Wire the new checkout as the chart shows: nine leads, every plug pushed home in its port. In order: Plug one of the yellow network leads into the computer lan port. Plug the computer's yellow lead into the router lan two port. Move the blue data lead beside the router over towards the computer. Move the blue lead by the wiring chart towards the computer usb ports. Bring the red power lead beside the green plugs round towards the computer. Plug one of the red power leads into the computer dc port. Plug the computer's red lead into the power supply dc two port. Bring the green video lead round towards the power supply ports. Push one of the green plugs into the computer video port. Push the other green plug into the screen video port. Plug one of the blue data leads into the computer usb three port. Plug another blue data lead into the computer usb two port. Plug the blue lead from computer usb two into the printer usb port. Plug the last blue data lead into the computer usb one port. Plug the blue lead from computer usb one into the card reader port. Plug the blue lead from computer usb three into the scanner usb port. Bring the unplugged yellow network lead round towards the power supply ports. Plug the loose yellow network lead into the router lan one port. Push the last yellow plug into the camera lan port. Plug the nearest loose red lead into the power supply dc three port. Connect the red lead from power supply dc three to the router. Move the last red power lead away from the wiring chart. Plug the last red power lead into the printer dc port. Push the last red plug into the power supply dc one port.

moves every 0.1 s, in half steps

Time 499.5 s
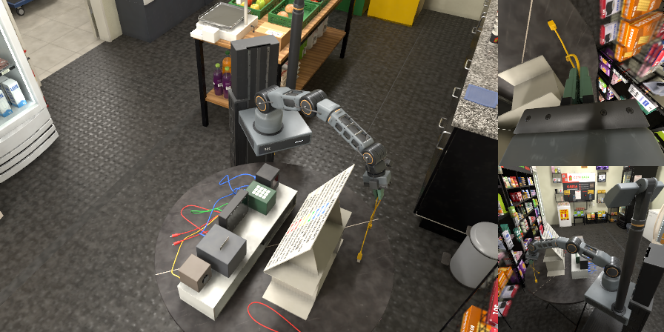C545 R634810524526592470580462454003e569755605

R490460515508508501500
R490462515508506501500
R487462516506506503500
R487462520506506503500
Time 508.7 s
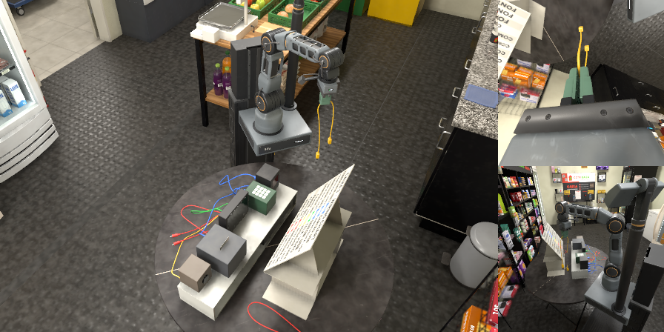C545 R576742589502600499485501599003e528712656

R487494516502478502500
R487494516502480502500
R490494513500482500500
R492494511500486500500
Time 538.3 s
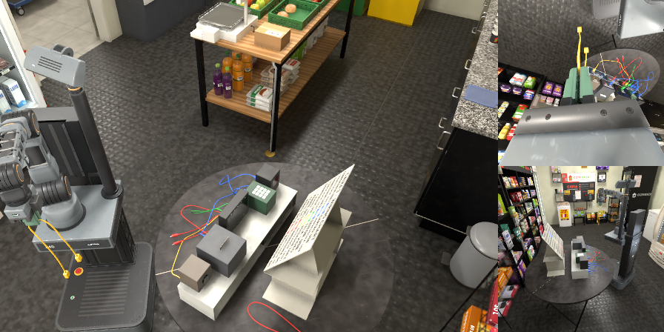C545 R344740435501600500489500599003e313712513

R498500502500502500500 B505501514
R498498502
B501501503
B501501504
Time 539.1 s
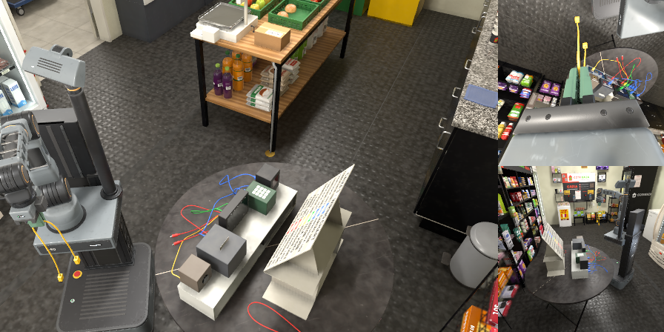C545 R347740435501600500486500599003e314712510

B505501511
B505501511
B506501511
B507501513
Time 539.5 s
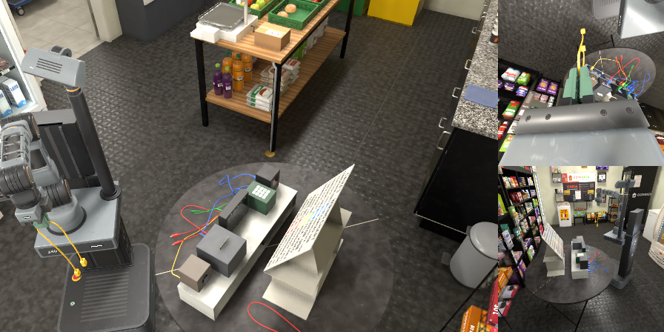C545 R351740434501600500482500598003e315712508

B507501514
B507501514
B507501515
B507501516
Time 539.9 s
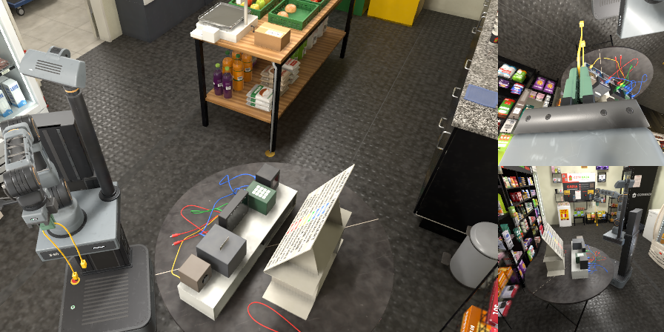C545 R356740432501600500477500597003e316712505

B508501516
B508501516
B508501516
B507501516
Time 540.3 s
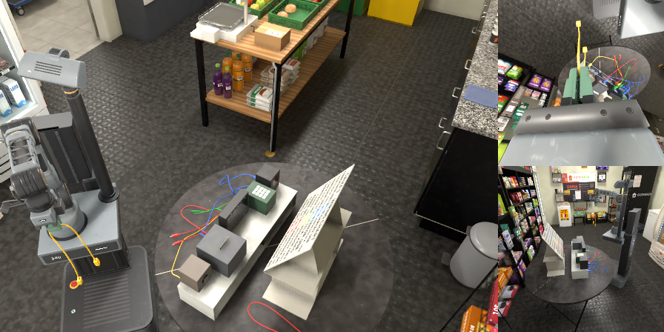C545 R361740431501600500472500596003e318712501

B507501516
B507501515
B507501515
B507501514
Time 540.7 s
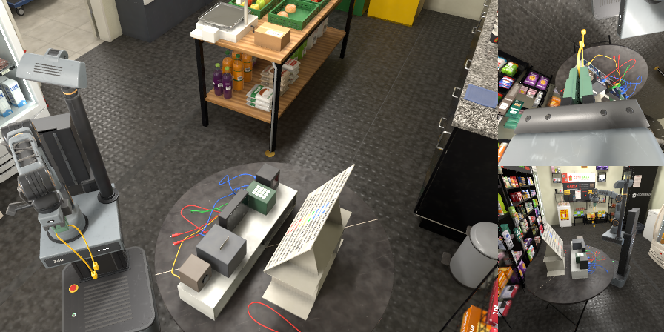C545 R366740430501600500468500595003e320712498

B506501513
B506501512
B505501511
B504501510
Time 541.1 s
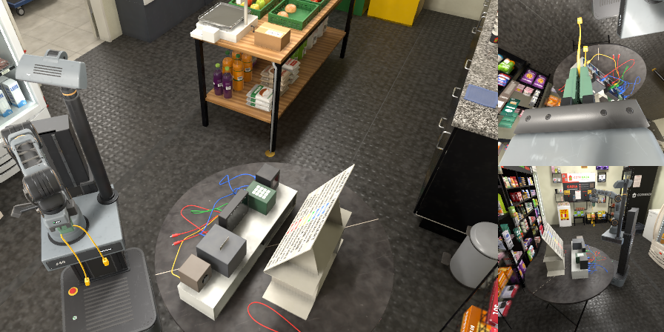C545 R370740430501600500464500593003e321712496

B503501509
B503501508
B503501507
B502501505
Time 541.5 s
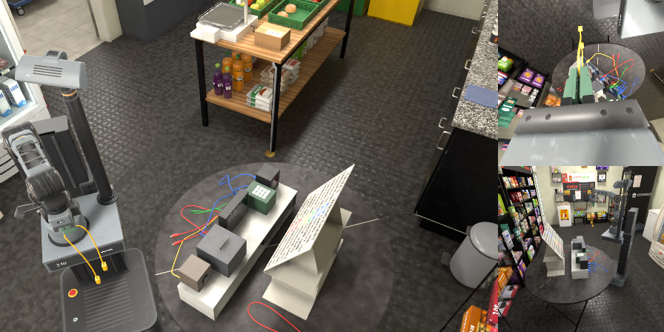C545 R372740429501600500462500593003e322712495

hold
hold
B500501502
hold
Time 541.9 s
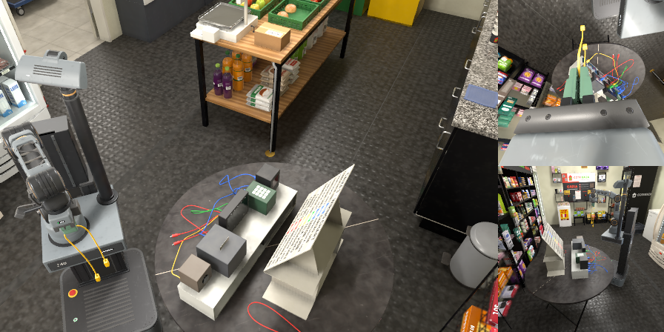C545 R372740430501600500462500593003e322712494

B501501503
B501501503
B501501503
B501501503
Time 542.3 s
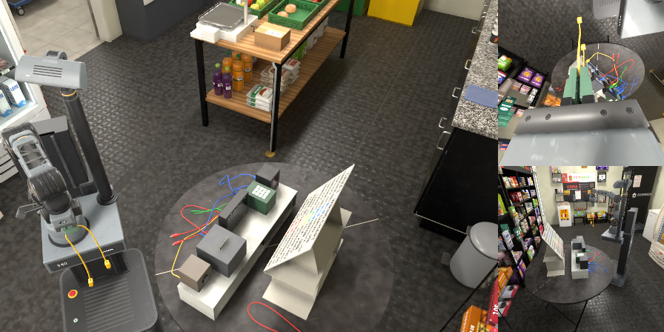C545 R373740430501600500461500592003e322712494

B502501504
B502501504
B502501504
B502501505
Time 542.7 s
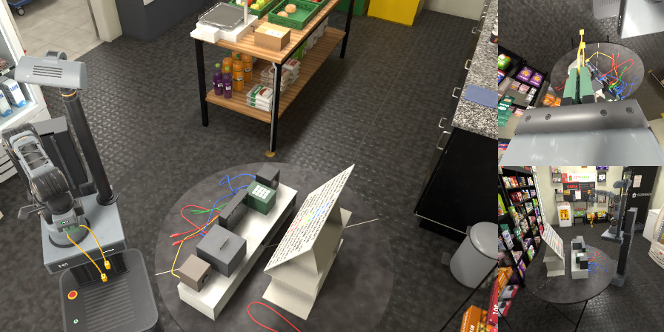C545 R374740429501600500460500592003e323712493

B502501506
B502501506
B503501506
B503501507
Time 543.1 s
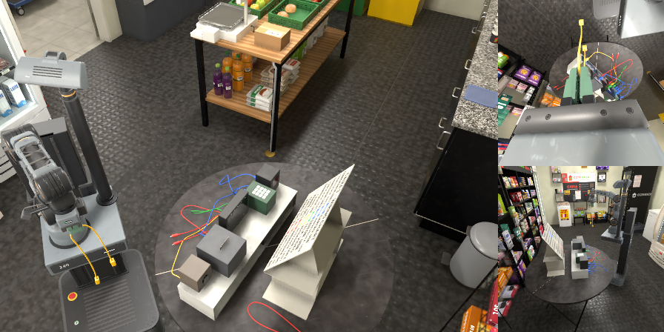C545 R377740429501600500458500591003e324712492

B503501506
B503501507
B503501507
B503501508
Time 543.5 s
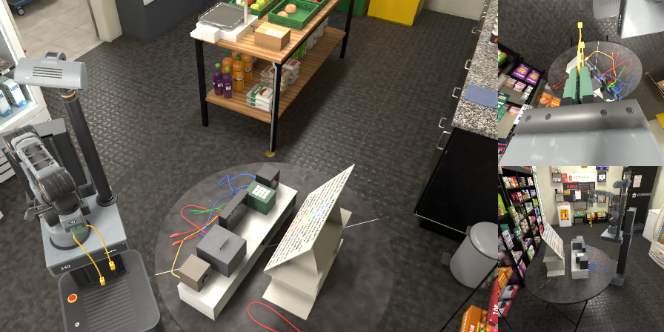C545 R379740429501600500456500590003e325712491

B504501508
B504501508
B503501507
B503501508
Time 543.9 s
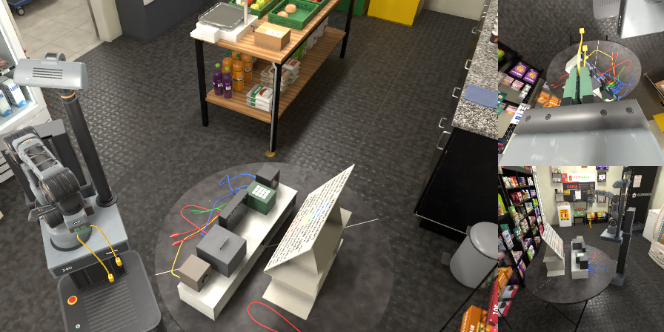C545 R382740429501600500454500589003e326712489

B504501510
B504501510
B503501508
B503501508
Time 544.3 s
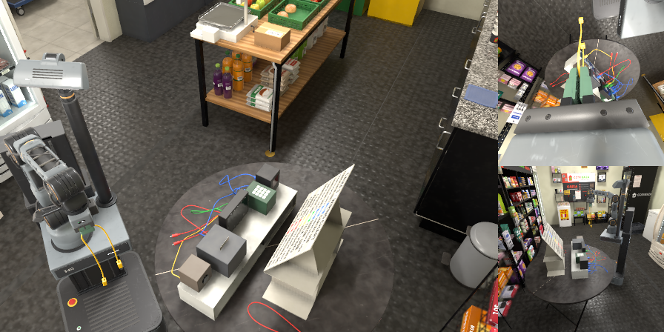C545 R384740430501600500451500587003e327712488

B504501509
B504501508
B503501507
B503501507
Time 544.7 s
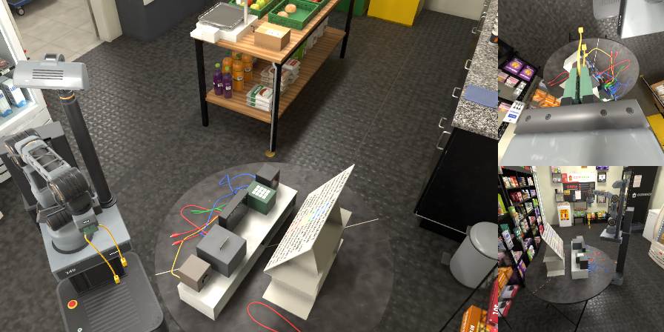C545 R387740430501600500449500586003e328712487

B503501508
B503501508
B502501507
B502501506
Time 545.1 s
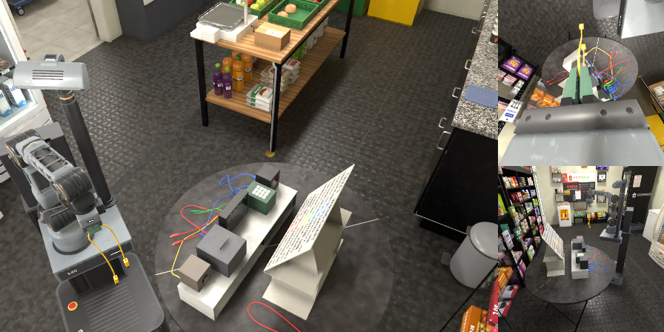C545 R389740430501600500447500585003e329712485

B502501507
B502501506
B502501505
B502501505
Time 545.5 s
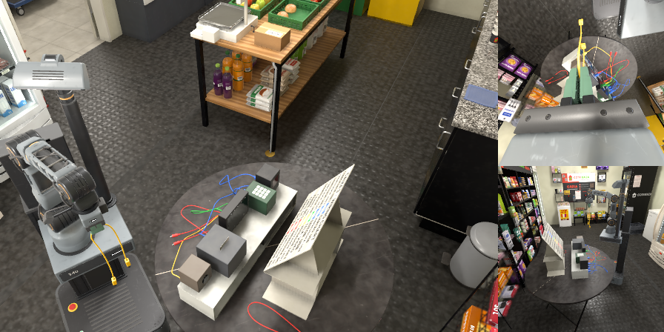C545 R391740430501600500446500584003e330712485

B502501505
B501501504
B501501503
hold
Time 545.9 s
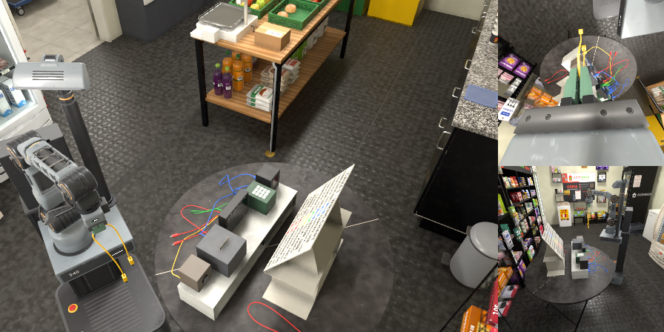C545 R392740430501600500445500583003e330712484

B501501502
hold
hold
B501501504
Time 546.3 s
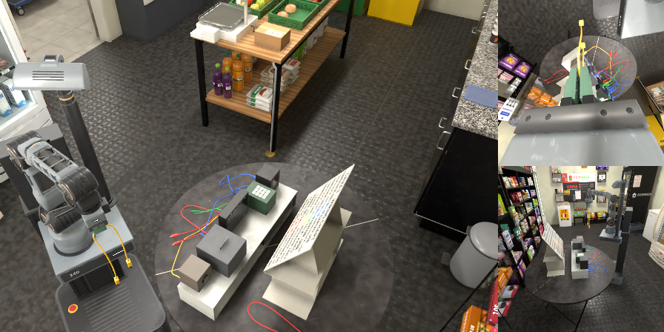C545 R393740430501600500445500583003e331712484

B506501516
B514501531
B521502542
R502502498 B526502549
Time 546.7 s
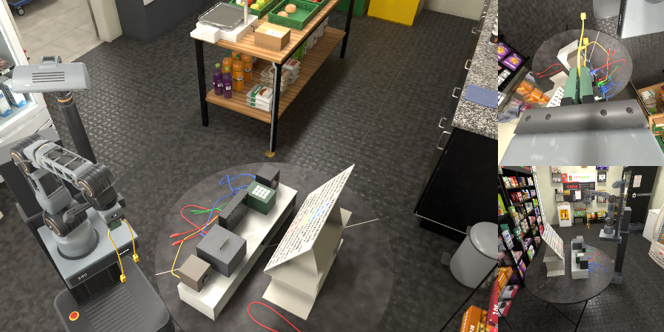C545 R405740434501600500434500575003e335712480

B529502551
B529502552
R502500500 B526501548
B522501538
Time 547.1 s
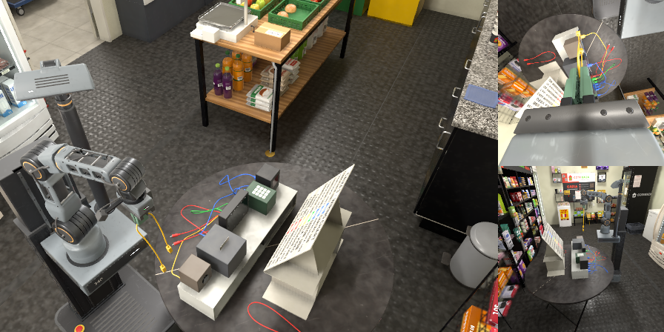C545 R423740440500600501422500562003e346712473

B515501527
B507500512
R496498499
R496498499
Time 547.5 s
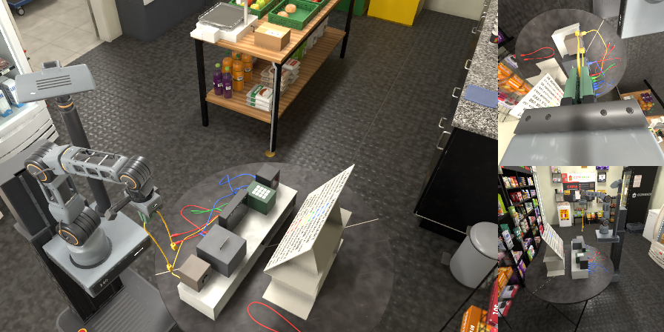C545 R426740441501600501420500560003e350712470

hold
hold
B500500500
hold
